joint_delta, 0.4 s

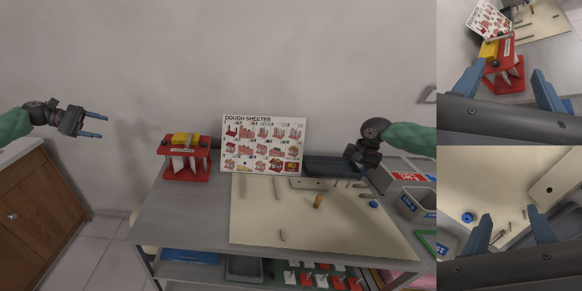R joints 61 91 -73 110 87 -78 -111, 577 -659 1023, 0 1 -100, 77 64 0, 50. L joints 75 56 -75 81 152 -74 61, 852 298 1199, -11 -94 -31, -79 27 -55, 65. Torso joints 788. Base. Camera 148 -19 1563, 79 -16 -59, -20 -98 0

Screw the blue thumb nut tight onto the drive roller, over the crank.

R481550435438519588439500 L500499500498500499500500 B500500500
